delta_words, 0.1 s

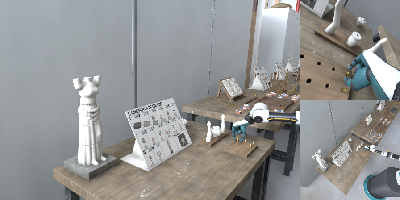R 539 548 1379, 0 100 0, -65 0 76, 13, tips 15 27 124, 15 66 125, 6 44 75, -10 41 66, -22 39 60. Base. Camera 585, 0 22 97, 100 -1 0

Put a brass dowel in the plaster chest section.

R away 1 close 6t500504500i500495500m500500500r500500500l500500500 B500500500
